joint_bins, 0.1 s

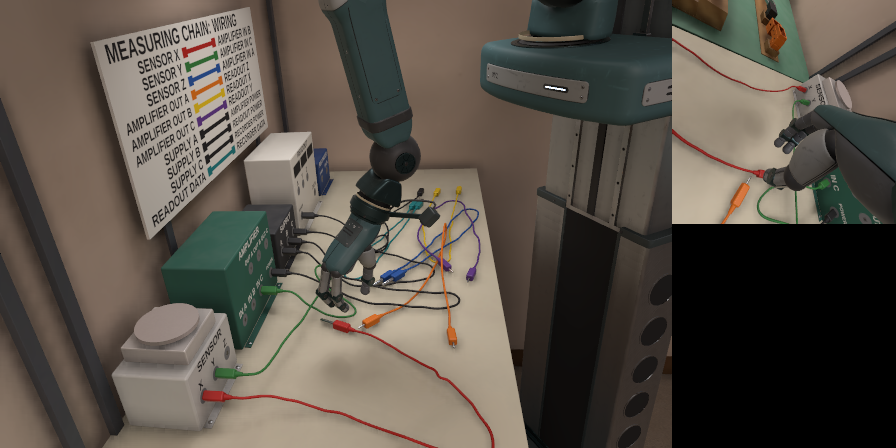R joints 2 63 129 -43 -18, 428 -7 96, -9 -18 -98, 97 22 -13, 33, tips 15 21 125, 24 69 126, 6 70 125. Torso joints 848. Base. Camera 659 647 567, -28 -85 -44, -93 35 -9

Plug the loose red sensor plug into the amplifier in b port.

133 136 122 119 127 64 128 130 128 128 128 128 128 128 128 128 128 128 128
